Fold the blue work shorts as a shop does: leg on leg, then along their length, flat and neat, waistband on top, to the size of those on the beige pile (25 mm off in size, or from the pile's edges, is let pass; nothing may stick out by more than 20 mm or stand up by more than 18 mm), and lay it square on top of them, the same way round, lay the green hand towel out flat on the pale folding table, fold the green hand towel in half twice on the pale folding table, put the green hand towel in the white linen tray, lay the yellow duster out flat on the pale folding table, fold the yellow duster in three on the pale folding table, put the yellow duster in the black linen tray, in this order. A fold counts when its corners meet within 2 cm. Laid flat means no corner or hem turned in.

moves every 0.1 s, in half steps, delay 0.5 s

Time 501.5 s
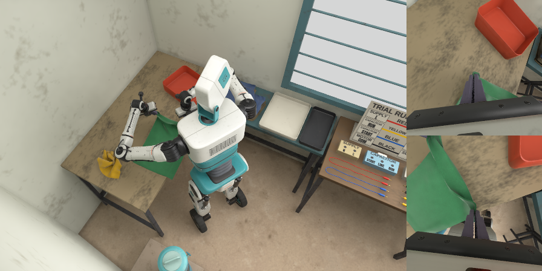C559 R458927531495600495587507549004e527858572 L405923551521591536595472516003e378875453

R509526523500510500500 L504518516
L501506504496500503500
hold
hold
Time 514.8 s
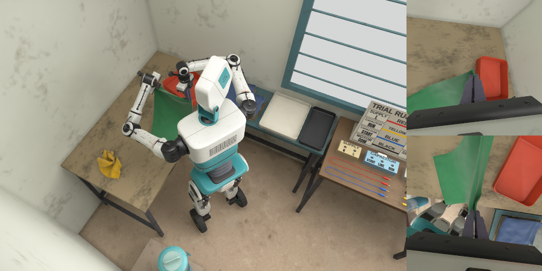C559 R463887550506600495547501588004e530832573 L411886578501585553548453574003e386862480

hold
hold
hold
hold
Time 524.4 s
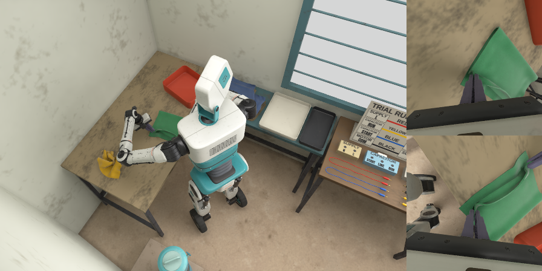C559 R452945510487595530462467587005e497863553 L397944529533593514584464541003e378880444

L500500500500500498500
hold
hold
hold
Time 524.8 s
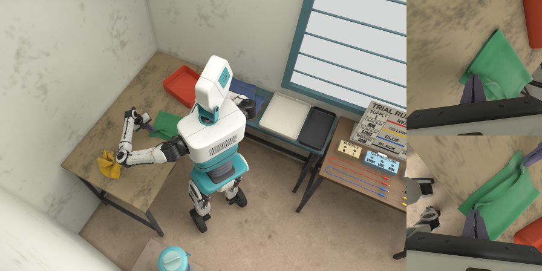C559 R451943511486594531468466588004e497862553 L398943529534593516581463546003e378879442

R507488517496502499500 L500488516499496506500
R513474532489504496500 L501474532498492510500e498486529
R518466540485504496500 L502466540498490512500
R518466538487506496500 L504466540498488512500
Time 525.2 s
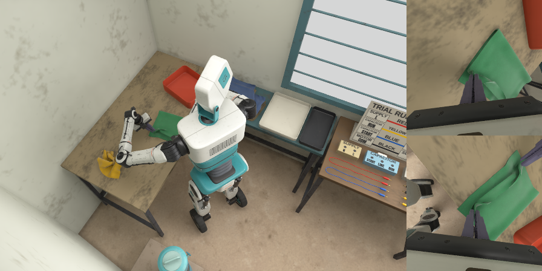C559 R451943510486594531468466589004e497862553 L398943529534593516580462546003e378879443

R516466538487508496500 L508466541499488510500
R516464542487508494500 L510462543501488510500
R518462542487508496500e547472529 L512460543501486510500
R516460542489510496500 L515460544501486510500
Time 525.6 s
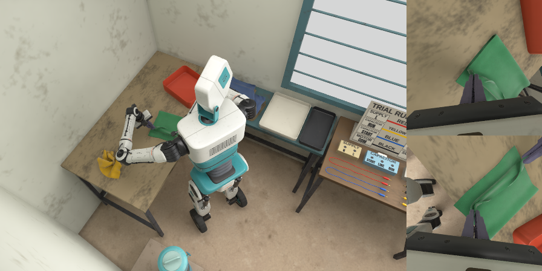C559 R453940515488596526469471591004e501860557 L398939533529594516580467549003e378878446

R516460542489510496500 L515460544501486508500
R517458546487510496500 L515458546501486508500
R519454548489510496500 L517452548505486505500
R520450552493512497500 L518448550507486503500
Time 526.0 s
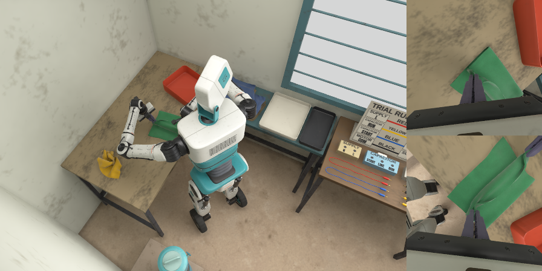C559 R457931525492598516474482595004e515854567 L401930543519596518577474558003e379875457

R520446552495512497500 L516446550507488503500
R520444554495512497500 L516446552507488503500
R520448552496512499500 L518448550508486501500
R517452546498512498500 L517452548508486501500
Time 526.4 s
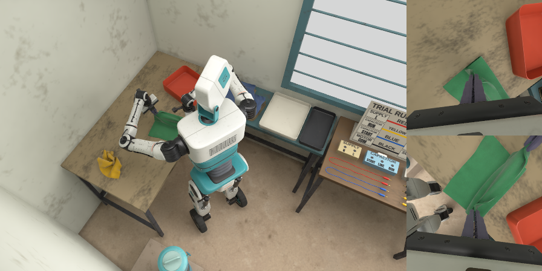C559 R461921535495599508481491598004e526849572 L404920553513597521572476565003e381872467

R516460542497512496500 L515458544508490501500
R514466540498510498500 L514464540510494501500
R513474532498510498500 L511472533510496499500
R509482523498508498500 L507482523510496499500
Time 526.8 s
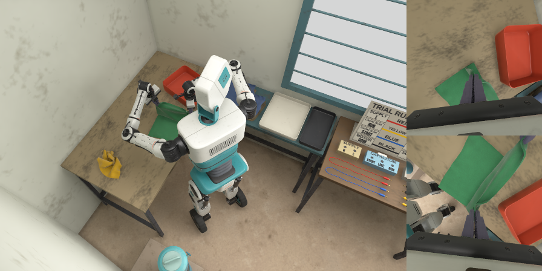C559 R464911545496600506489494599004e533845574 L408910563510596526567474569003e384868474

R503498506502500500500 L501498506504502499500
R494512489506492499500 L496514486498508498500
R490528471508486499500e475502498 L489528469494510499500
R486540460506486501500 L484540458494512499500
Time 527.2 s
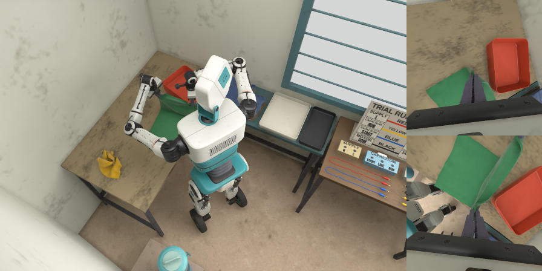C559 R468902555497600504498496600004e541841575 L412901573508594533562469572003e388863482

R482548450507486503500 L481548452494512499500
R482552444506486501500 L480554448491512497500
R482552444506486501500 L478554447491512497500
R482552446506486501500 L478552449494514499500
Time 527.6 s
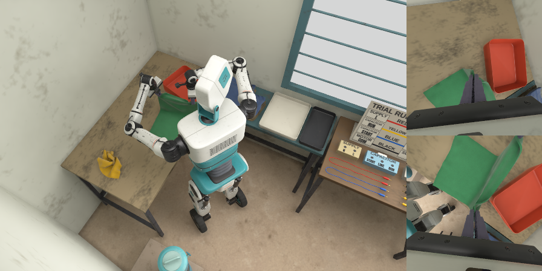C559 R467904553498600507493493600004e539841575 L411903571511594533565469569003e387865480

R482548450508486501500 L483548452495514497500
R485546454508488501500 L485544454497514494500
R485546456508488501500e450516479 L483544454497514494500
R485546454508488501500 L483544454497516496500
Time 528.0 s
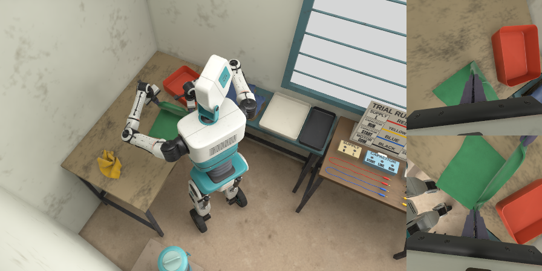C559 R463915542495599512483488598004e530845574 L407914560515595527570471565003e383870471

R483546454510488501500 L483546456497516496500
R483548454510488501500 L483548456497514494500
R483548452508488501500 L483548454497514494500
R483544456508490501500 L485544456499514494500
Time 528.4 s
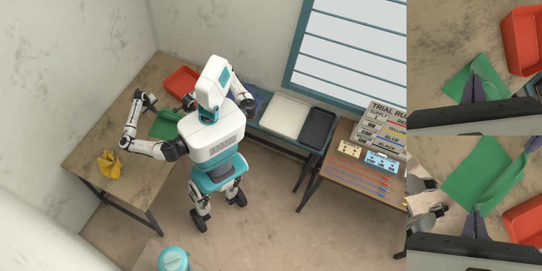C559 R459925532493598517474482595004e519850570 L403924550521595522576470558003e380874461

R490528473506494501500 L490528473
R497510490 L497510490
hold
hold
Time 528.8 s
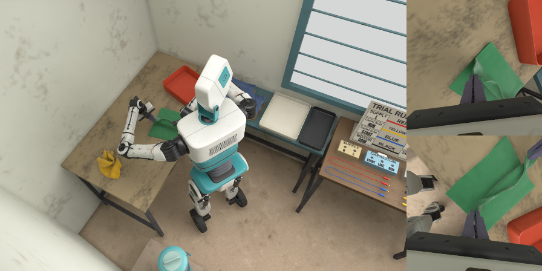C559 R456935521492597524466475591004e508856563 L399935540526595518581468549003e379877453

hold
hold
L500500502
hold
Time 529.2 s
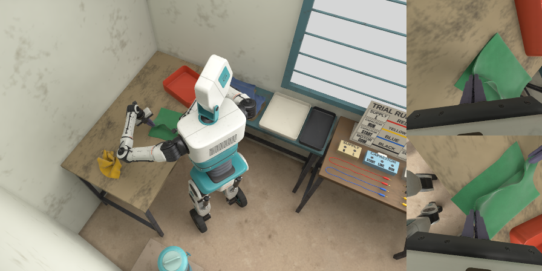C559 R455939518491596526464472589004e504858560 L398938536528594517582467547003e379878449

hold
hold
R500496502 L500496502
R506480511502500502500 L504480512502500498500
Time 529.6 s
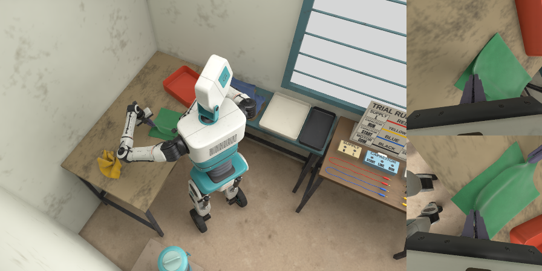C559 R455939518491596526464472589004e504858560 L398938536528594517582467547003e379878449

R509464521503502504500 L509462523503498495500
R511456523503504504500 L510454527505496495500
R509454521504504501500 L509452523506494497500
R505450518 L507450519504496497500
R504448514502502500500 L506448515
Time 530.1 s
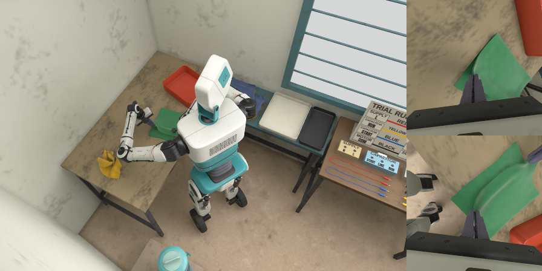C559 R455937519490596527464472589004e505857561 L398937537529594517582466547003e379877450

R504452512 L506454511
R503464510e507472507 L503464508
R501482504 L500480502e495490505
R497494496 L498494498
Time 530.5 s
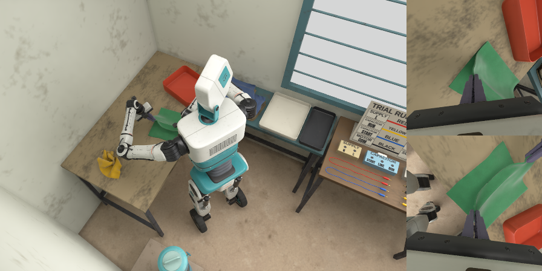C559 R457927523489595529467469589004e508851564 L400926542531593521579463548003e378875453

R497502490 L497502492
R496506488 L496506486
R494508485 L493508483
R493510481 L493512481
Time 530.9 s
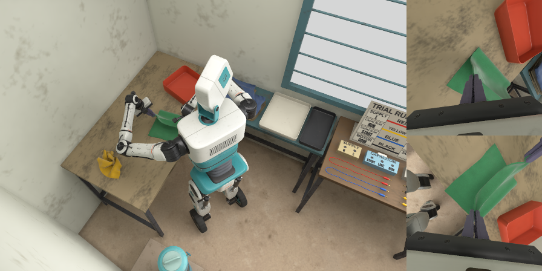C559 R457919525489595529468469589004e510846565 L401918544531593521579463548003e377872456

R496508484 L496508486
hold
hold
hold
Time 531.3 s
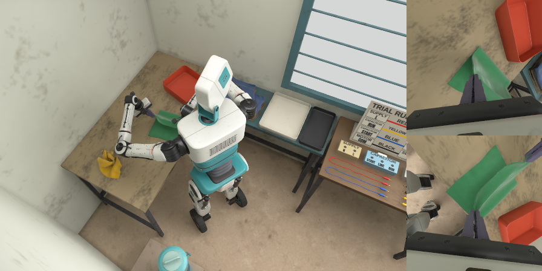C559 R456920523489595529468469589004e507847564 L400919541531593521579463548003e377872453

hold
R500504498 L498504498
R496522488 L494524489
R493542479 L491544479
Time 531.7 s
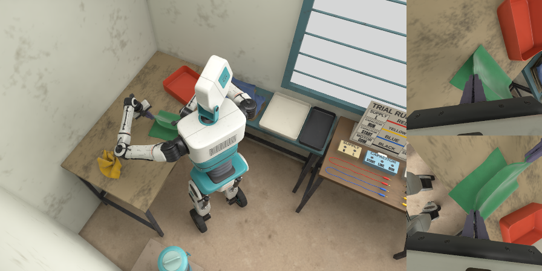C559 R456921521489595529468469589004e505847563 L400920540531593521579463548003e376872451

R490550475 L488550475
R490550473 L488548475
R492548475500496500500 L489548477500504500500
R492548475500494500500 L489548479498510498500
R493544477500494500500 L491544479496510499500
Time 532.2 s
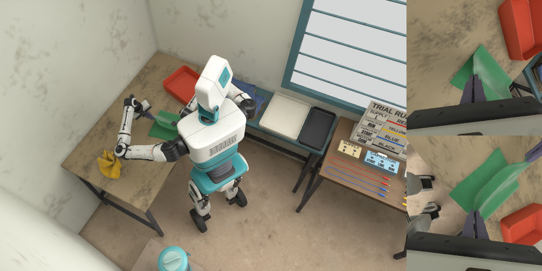C559 R455924519489595529468469589004e503850561 L399924538531593521579463548003e376874449

R493538481500494500500 L493540481496510499500
R495532482500494500500 L493534483498508498500
R495528482500496500500 L494526487500506498500
R494520485500496500500 L492520487500504500500
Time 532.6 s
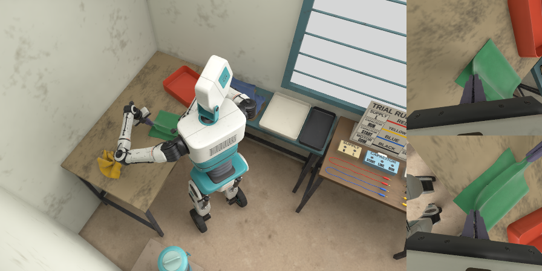C559 R453935514489595529466469589004e499857556 L396935533532593520580463547003e377877444

R496516488 L494516489500504500500
L497508492
R500502498
hold
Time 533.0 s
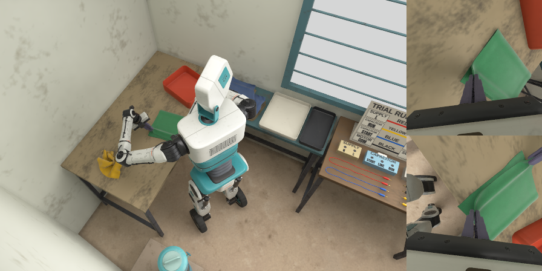C559 R452943509488595529463469587004e496861553 L394943529534593516582462542003e378879443

hold
hold
R500492498500500500530 L496494499500500502531
R501482496500500500540 L491484497500500500540
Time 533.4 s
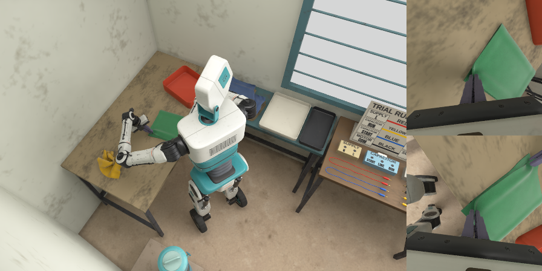C559 R451946507488595529461469587004e495863551 L394945527535593515583462540003e378879442

R505472491500500500540 L487470494502500500540
R504464489500498500540 L483462492500500500536
R502458490496498499521 L487458494497494505500
R501458496490496498500 L491458495493486507500
R500458500487496496500e515474520 L493456497491484509500
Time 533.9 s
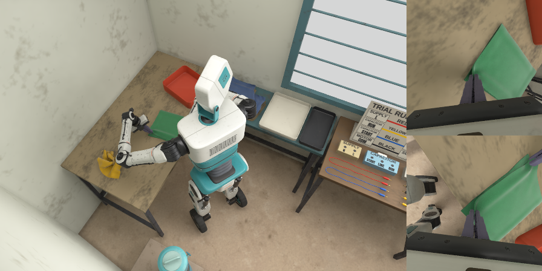C559 R451944507488595529462469587004e495862551 L393944527535593515583463540010e377879441

R500456500487496496500 L494456499491484509500
R498456502489494496500 L495456497491484509500
R497460509490494498500 L497460496493486509500
R497474507 L498474498495490507500
